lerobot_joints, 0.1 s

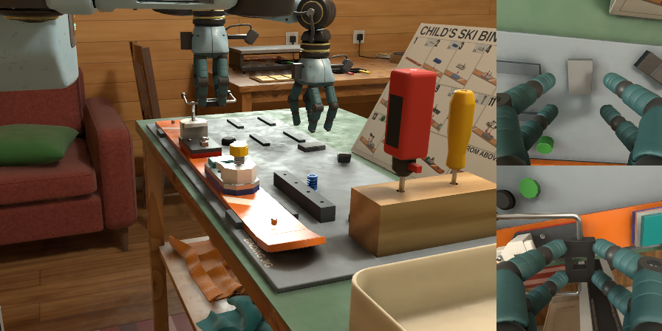R joints 89 10 -88 102 -91 93 11, 366 21 955, 0 0 -100, -16 -99 0, 23, tips 19 -19 129, 19 20 130, -19 20 131, -19 -19 130. L joints 84 7 -93 49 -91 83 -43, 589 36 888, -1 0 -100, 8 -100 0, 45, tips 19 31 131, 19 -31 131, -19 -31 131, -19 31 131. Torso joints 681. Base. Camera 89 -955 1140, 32 90 -30, 94 -34 0
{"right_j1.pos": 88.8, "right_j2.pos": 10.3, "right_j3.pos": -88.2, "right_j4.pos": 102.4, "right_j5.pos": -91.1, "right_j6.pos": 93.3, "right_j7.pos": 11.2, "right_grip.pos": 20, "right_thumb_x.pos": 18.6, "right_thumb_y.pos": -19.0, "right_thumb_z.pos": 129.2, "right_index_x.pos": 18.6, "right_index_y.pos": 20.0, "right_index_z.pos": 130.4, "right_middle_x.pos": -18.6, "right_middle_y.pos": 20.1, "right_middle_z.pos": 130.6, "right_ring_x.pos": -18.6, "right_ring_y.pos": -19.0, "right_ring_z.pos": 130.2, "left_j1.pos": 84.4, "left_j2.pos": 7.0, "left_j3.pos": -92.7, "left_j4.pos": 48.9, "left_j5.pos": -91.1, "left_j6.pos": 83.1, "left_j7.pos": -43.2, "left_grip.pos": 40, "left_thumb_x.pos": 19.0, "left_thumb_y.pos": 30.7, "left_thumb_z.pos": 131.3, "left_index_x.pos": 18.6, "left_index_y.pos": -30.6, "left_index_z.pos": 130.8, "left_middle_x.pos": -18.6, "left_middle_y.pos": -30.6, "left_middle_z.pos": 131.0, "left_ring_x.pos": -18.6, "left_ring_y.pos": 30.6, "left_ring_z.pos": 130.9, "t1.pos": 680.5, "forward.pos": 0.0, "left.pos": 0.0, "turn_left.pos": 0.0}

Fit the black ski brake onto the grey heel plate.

{"right_j1.pos": 85.7, "right_j2.pos": 8.1, "right_j3.pos": -91.7, "right_j4.pos": 102.4, "right_j5.pos": -94.9, "right_j6.pos": 89.9, "right_j7.pos": 4.7, "right_grip.pos": 7, "right_thumb_x.pos": 18.6, "right_thumb_y.pos": 8.8, "right_thumb_z.pos": 114.6, "right_index_x.pos": 18.6, "right_index_y.pos": -22.1, "right_index_z.pos": 101.9, "right_middle_x.pos": -18.6, "right_middle_y.pos": -22.8, "right_middle_z.pos": 102.1, "right_ring_x.pos": -18.6, "right_ring_y.pos": 22.0, "right_ring_z.pos": 103.2, "left_j1.pos": 84.3, "left_j2.pos": 6.9, "left_j3.pos": -92.7, "left_j4.pos": 48.9, "left_j5.pos": -91.1, "left_j6.pos": 83.1, "left_j7.pos": -43.2, "left_grip.pos": 41, "left_thumb_x.pos": 19.0, "left_thumb_y.pos": 30.9, "left_thumb_z.pos": 131.3, "left_index_x.pos": 18.6, "left_index_y.pos": -30.6, "left_index_z.pos": 130.8, "left_middle_x.pos": -18.6, "left_middle_y.pos": -30.6, "left_middle_z.pos": 131.0, "left_ring_x.pos": -18.6, "left_ring_y.pos": 31.0, "left_ring_z.pos": 131.0, "t1.pos": 680.5, "forward.pos": 0.0, "left.pos": 0.1, "turn_left.pos": 0.0}
